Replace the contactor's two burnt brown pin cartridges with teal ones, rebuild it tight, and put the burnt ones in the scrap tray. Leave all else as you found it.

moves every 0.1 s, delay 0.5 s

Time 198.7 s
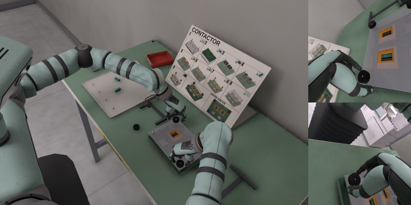C544 R521682364500600500405500531020t513517604i513562606m505537562e514642294 L520682415500600501403500523027t513488605i512434606m506464562e429629448

R499499499501530500500
R499498500501530500500
R499498500501530500500
R499499500500530500500
R498499500500530500500
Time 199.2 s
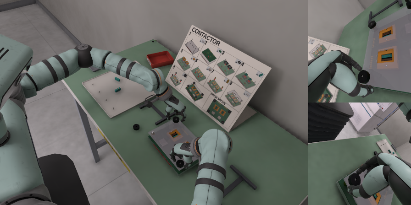C544 R521682364500600499422501563020t513517604i513562606m505537562e513643285 L520682415500600501403500523027t513488605i512434606m506464562e429629448

R498498500501530500500
R498498500501530500500
R498498500500530500500
R499498500500530500500
R499498500500530500500
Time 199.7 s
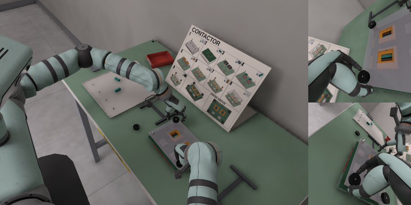C544 R521682364500600499476501597020t513517604i513562606m505537562e511641271 L520682415500600501403500523027t513488605i512434606m506464562e429629448

R499499500500530500500
R499498501500530500500
R499498501500530500500
R499498500500523500500
R498498500500511500500
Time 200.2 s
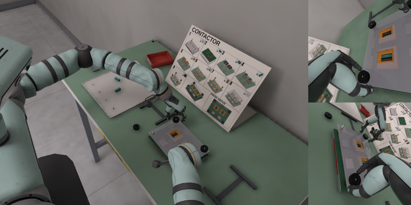C544 R521682364499600500533501594020t513517604i513562606m505537562e511637268 L520682415500600501403500523027t513488605i512434606m506464562e429629448

hold
hold
hold
R499499500
hold
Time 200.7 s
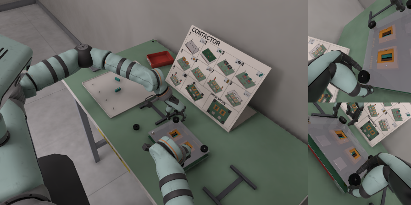C544 R521682364499600500572501569020t513517604i513562606m505537562e512636273 L520682415500600501403500523027t513488605i512434606m506464562e429629448

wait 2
Rt500505500i500495500
hold
Ri500495500
Rt500499500i500494500
Rt500503499i500495499
Rt500508498i500492497m500500498
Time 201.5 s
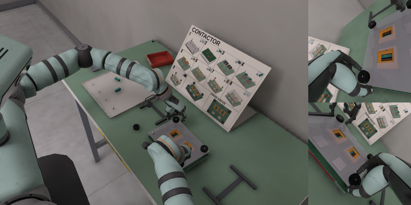C544 R521682364499600500574501567019t513517604i513561606m505537562e512636274 L520682415500600501403500523027t513488605i512434606m506464562e429629448

Rt501510498i501491497m500500497
Rt500510498i501490497
Rm500500497
Rt501510498
Rm500500497
Ri501489498
Rm500500498
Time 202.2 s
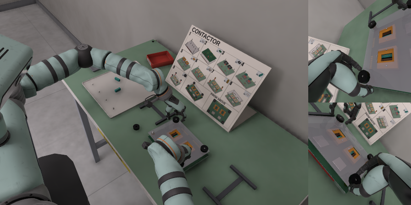C544 R521682364499600500574501567013t513521604i513556605m505537560e513636274 L520682415500600501403500523027t513488605i512434606m506464562e429629448

Rt501511498i502489497m500500498
Ri502488496m500500498
Rm500500498
Rt501512497m500501498
hold
Ri501488497
hold
Rt501513496i501487496
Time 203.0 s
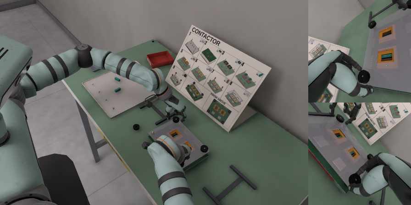C544 R521682364499600500574501567013t513521604i513556605m505537554e512636274 L520682415500600501403500523027t513488605i512434606m506464562e429629448

hold
hold
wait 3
R499498499500492500500
R499498499500477500500
R498498500500467500500
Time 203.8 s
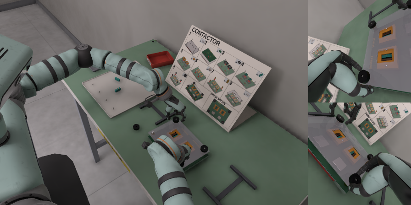C544 R521682364499600500574501567013t513521604i512556605m505538553e513636274 L520682415500600501403500523027t513488605i512434606m506464562e429629448

R498498500500464500500
R499498500501464500500
R499498500501464500500
R499498500500464500500
R499498500500464500500
R499498500500463500500
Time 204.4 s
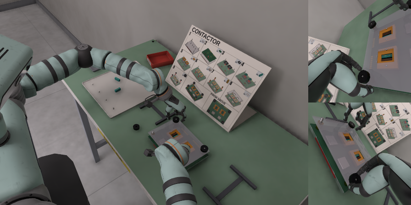C544 R521682364499600499551501586013t514522604i512556605m505538553e511636270 L520682415500600501403500523027t513488605i512434606m506464562e429629448

R499498500500463500500
R499498500500463500500t498512497i502487496
R499498500500464499500
R498498500500464499500
R498498500500463499500
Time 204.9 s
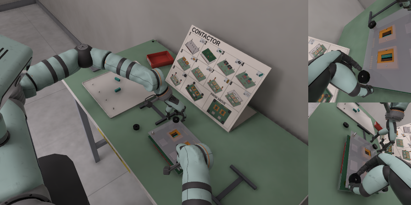C544 R521682364499600499484501599012t514522604i512556605m505538553e511638270 L520682415500600501403500523027t513488605i512434606m506464562e429629448

R499498500499463499500
R499498500499472499500
R499498500499487499500
hold
hold
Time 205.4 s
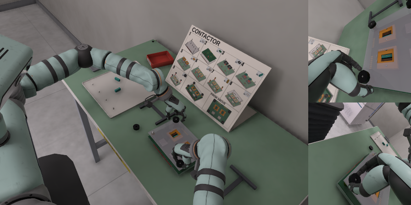C544 R521682364499600500424499565012t514522604i512556605m505538553e513642283 L520682415500600501403500523027t513488605i512434606m506464562e429629448

hold
R499498500500500500500
hold
R498497500
hold
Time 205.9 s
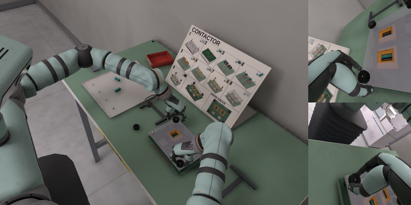C544 R521682364500600500405499531012t514522604i512556605m505538553e514641293 L520682415500600501403500523027t513488605i512434606m506464562e429629448

hold
R498496500
hold
R498498500
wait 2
R499498500
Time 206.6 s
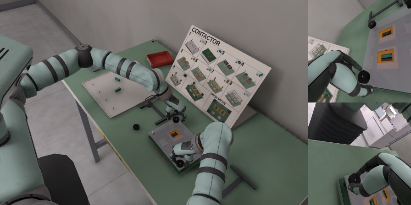C544 R521682364500600500405500531012t514522604i512556605m505538553e514641293 L520682415500600501403500523027t513488605i512434606m506464562e429629448

hold
hold
hold
hold
hold
Rt500512497
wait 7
Rt500506499i501494499
Rt499500500i500499500
Rt500499500i500501500
Rt500498500i500501500
Rt500498500i500502500
Rt500497500i500503500
hold
Ri500503500m500499504
Rt499499500m500500505
Rt499499500m500500505
Rm500500505
Rm500499504
Rm500499503
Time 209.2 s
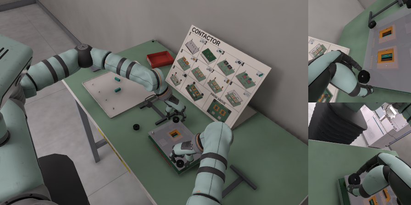C544 R521682364500600500405500531019t514518604i512560605m505538553e514641293 L520682415500600501403500523027t513488605i512434606m506464562e429629448

Rm500500502
hold
Rm500500501
hold
hold
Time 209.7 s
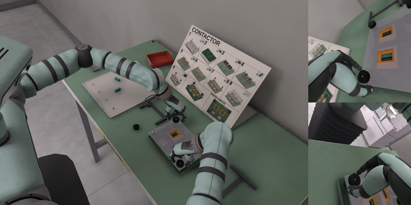C544 R521682364500600500405500531020t513517604i512562605m505537560e514641293 L520682415500600501403500523027t513488605i512434606m506464562e429629448

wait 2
R499499500500507500500
R499499500500519500500
R499499499500528500500
R499498499500530500500
R498498499500530500500
R499498500501530500500
R499499500501530500500
R499499499500530500500
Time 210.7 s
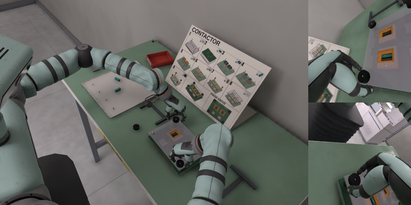C544 R521682364500600500410500543020t513517604i512562605m505536562e514641290 L520682415500600501403500523027t513488605i512434606m506464562e429629448

R499498499500530500500
R498498500501523500500
R498498500501510500500
hold
R500498501500500500500
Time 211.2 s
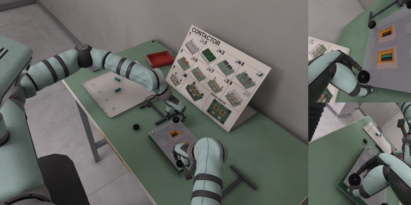C544 R521682364500600500449500586020t513517604i512562605m505536562e512642276 L520682415500600501403500523027t513488605i512434606m506464562e429629448

hold
hold
hold
hold
Rt500505500i500495500
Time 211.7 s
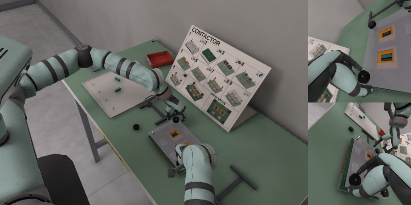C544 R521682364500600500479500598020t513517604i512562605m505536562e511639270 L520682415500600501403500523027t513488605i512434606m506464562e429629448

hold
Ri500495500
Rt500499500i501495500
Rt500502500i501497500
Rt500507499i501492498m500500499
Rt501513497i502488496m500500497
Rt501514497i502487496
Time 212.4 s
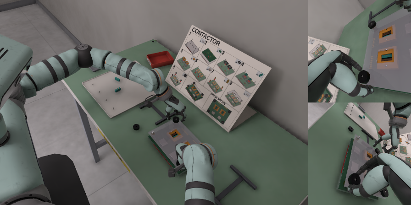C544 R521682364499600500479500598016t513519604i512559605m505536562e511639270 L520682415500600501403500523027t513488605i512434606m506464562e429629448

Rt501514496i502486496m500500497
Rm500500497
hold
Rm500500497
hold
Rt501509498i500490497m500500498
Rm500500498
hold
Rt501510498m500501498
Rt501508499i501492499
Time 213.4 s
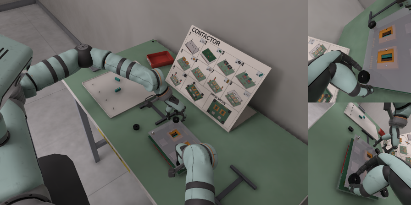C544 R521682364499600500479500598013t512521604i514556605m505537556e511639270 L520682415500600501403500523027t513488605i512434606m506464562e429629448

Rt501506499i501494499m500501500
hold
Rm500500501
Rm500500501
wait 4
R499499500500493500500
R499499500500481500500
R498499500500473500500t500507499i501492498
R499499500500470500500t500508499i502491498
R499498500500470499500t500509498i502490497m500500499
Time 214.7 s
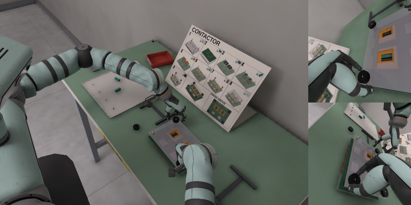C544 R521682364499600500479500598014t512520604i512557606m505538554e511639270 L520682415500600501403500523027t513488605i512434606m506464562e429629448

R498498500500470499500t500510497i502489497
R498499500499470500500t499510497i501488497
R499498500499470500500
R498498500500470500500t499512497i502487496
R498498500500478499500
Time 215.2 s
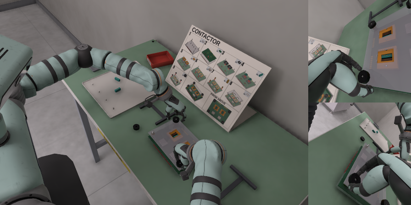C544 R521682364499600500445499584013t514522604i513556605m505538554e512642277 L520682415500600501403500523027t513488605i512434606m506464562e429629448

R499498501499490499500
R499498500
hold
hold
R499498500500500500500
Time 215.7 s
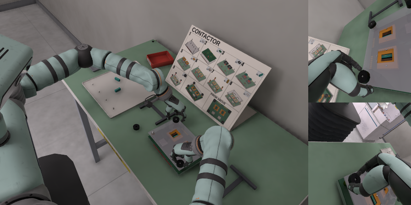C544 R521682364499600501408499539012t514522604i512556605m505538553e514642291 L520682415500600501403500523027t513488605i512434606m506464562e429629448

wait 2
R499497500
hold
R499496500
R499498500
hold
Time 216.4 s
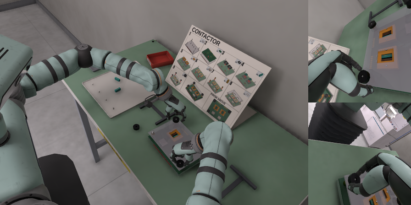C544 R521682364500600500405500531012t514522604i513555605m505538553e514641294 L520682415500600501403500523027t513488605i512434606m506464562e429629448

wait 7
Rt500513497
hold
R498498500
hold
hold
hold
hold
hold
Rt500507498i501493498
Rt500501500i500500501
Rt500499500i500501500
Rt500499500i500501500
Rt500498500i500502500
Rt500498500i500503500
Rt500496500i500504500
Rm500500501
Rt499498500m500499504
Ri500501500m500499506
Ri500501500m500499506
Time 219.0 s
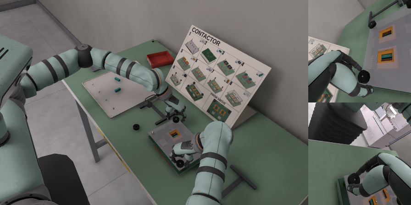C544 R521681364500600500405500531017t514519605i513558606m505538553e514641294 L520682415500600501403500523027t513488605i512434606m506464562e429629448

Rm500500505
hold
Rm500500502
hold
hold
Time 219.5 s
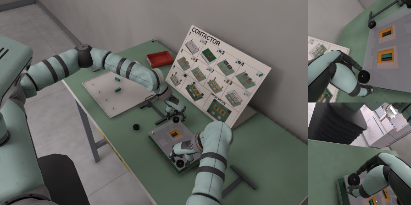C544 R521682364500600500405500531020t513516605i513561605m505536558e514641294 L520682415500600501403500523027t513488605i512434606m506464562e429629448

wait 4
R499499499500507500500
R499499499500519500500
R499498499500528500500
R499498499500530500500
R499498499500530500500
R499499499500530500500
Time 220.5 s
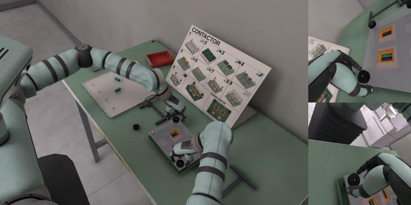C544 R521682365500600500405500532021t513516605i513562606m505536562e514641294 L520682415500600501403500523027t513488605i512434606m506464562e429629448

R499499499501530500500
R499498499501530500500
R498498500500530500500
R498499500500530500500
R499498500501529500500
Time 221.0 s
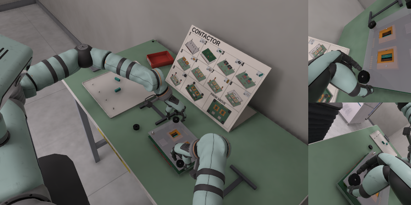C544 R521682364500600499435500576021t513516605i513562606m505536562e513642282 L520682415500600501403500523027t513488605i512434606m506464562e429629448

R499498500501529500500
R498498500500530500500
R499498500500530500500
R499499500500530500500
R498499500500530500500
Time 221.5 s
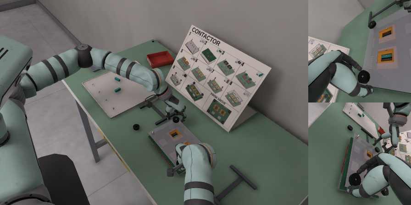C544 R521682364499600500487500599021t513516605i513562606m505536562e511639270 L520682415500600501403500523027t513488605i512434606m506464562e429629448

R498498501500530500500
R499498501500531500500
R499498501500524500500
R498498501500511500500
hold
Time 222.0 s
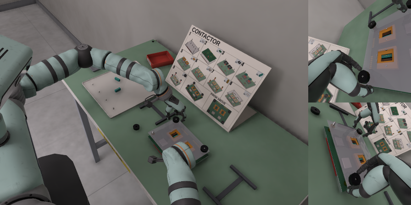C544 R521682363499600500548500588021t513516605i513562606m505536562e511635269 L520682415500600501403500523027t513488605i512434606m506464562e429629448

hold
R499499499
hold
hold
hold
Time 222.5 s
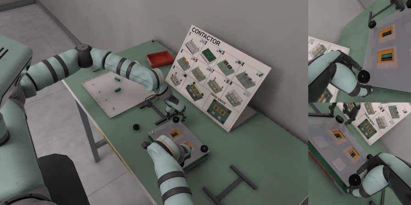C544 R521682364499600501574500567021t513516605i513562606m505536562e513635273 L520682415500600501403500523027t513488605i512434606m506464562e429629448

Rt500506500i500495500
hold
Rt500506500i500494500
Rt500505500i500494500
Rt500501499i500498499
Rt500506498i501493498
Rt501511497i502488497m500500498
Rt501514496i502486496m500500497
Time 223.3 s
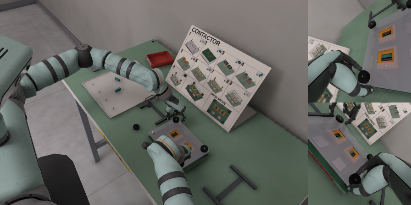C544 R521682364499600501574500567014t513520605i513558606m505536562e513635273 L520682415500600501403500523027t513488605i512434606m506464562e429629448

hold
Rm500500497
Rm500500497
hold
Rm500500497
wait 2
Rm500501498
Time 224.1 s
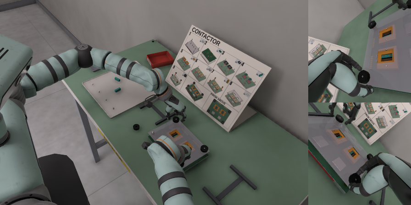C544 R521682364499600501574500567011t513523604i513556605m506536558e513635273 L520682415500600501403500523027t513488605i512434606m506464562e429629448

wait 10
R498498499500492500500
R498498499500477500500
R499498500500467500500
R499498500500464499500
R499498500500463499500
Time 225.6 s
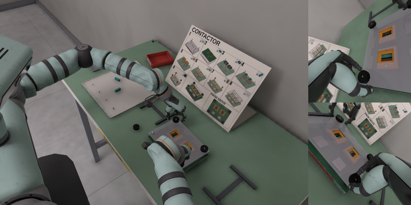C544 R521682364499600501574500567012t513523604i513556605m506537553e513635273 L520682415500600501403500523027t513488605i512434606m506464562e429629448

R499498500500463500500
R499498500500464500500
R499498500500465500500
R499498500500465500500
R499498500500464500500
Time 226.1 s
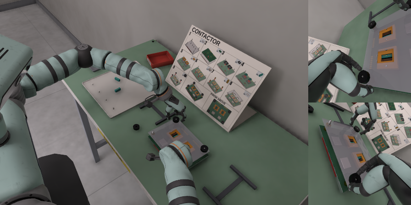C544 R521682364499600500539500592011t514523604i513556605m506537553e511635268 L520682415500600501403500523027t513488605i512434606m506464562e429629448

R499498500500464500500
R499498500500464500500
R499498500500464500500
R499498500500464499500
R498498500500463499500
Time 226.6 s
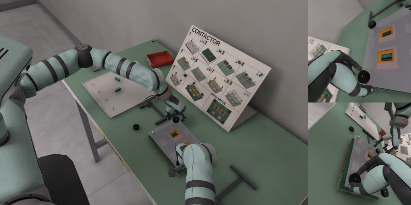C544 R521682364500600500472500596011t514523604i513556605m506537553e512638271 L520682415500600501403500523027t513488605i512434606m506464562e429629448

R498498500499470499500
R499498500499485499500
hold
hold
hold
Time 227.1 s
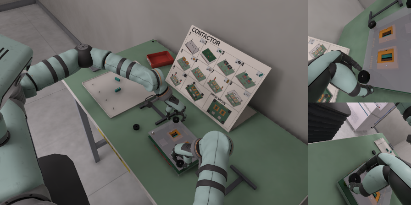C544 R521682364499600501413499549011t514523604i513556605m506537553e514641290 L520682415500600501403500523027t513488605i512434606m506464562e429629448

R499498500500500500500t499513497i502486496
hold
hold
hold
R499497500
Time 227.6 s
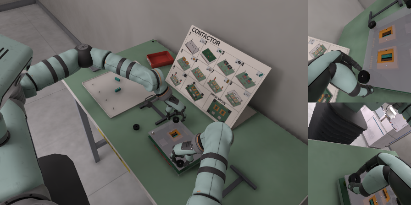C544 R521682364499600500405499531012t514523604i513556605m506537553e514640293 L520682415500600501403500523027t513488605i512434606m506464562e429629448

hold
R499497500
R498496500
R498498500
R499499500
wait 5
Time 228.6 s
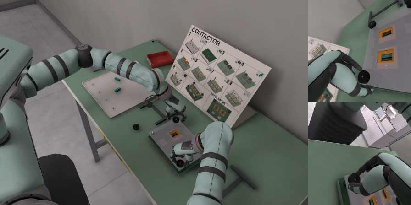C544 R521681364499600500405499531012t514523604i513556605m506537553e514640293 L520682415500600501403500523027t513488605i512434606m506464562e429629448

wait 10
Rt500508498i501492498
Rt500501500i500499500
Rt500499500i500501500
Rt500498500i500501500
Rt500498500i500502500
Rt500498500i500502500
Rt499496500i500504500m500499503
Ri500503500m500500505
Rt499497500m500499506
Rm500500505
Rm500500504
hold
hold
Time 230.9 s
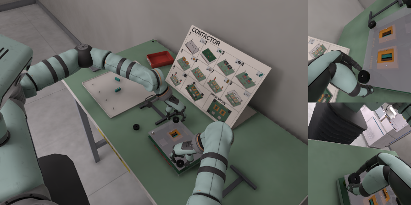C544 R521681364499600500405499531017t514519605i513560606m506537554e514640293 L520682415500600501403500523027t513488605i512434606m506464562e429629448

hold
Rm500500501
hold
hold
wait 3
R498499499500505500500
